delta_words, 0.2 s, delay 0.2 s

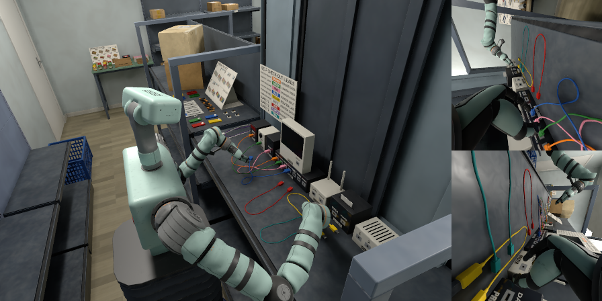R 304 813 790, 62 71 35, -49 0 87, 18, tips 13 19 105, 13 60 106, 6 37 62. L 46 766 1122, 56 72 40, -58 0 82, 14, tips 13 -21 104, 13 -58 105, 5 -37 62. Base. Camera 882, -4 53 85, 100 7 0

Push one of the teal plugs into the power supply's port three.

R right 7 down 18 away 3 cw 4 open 1t500500500i500500500m500500500 L right 0 open 1t500500500i499500500m500500500 B500500500
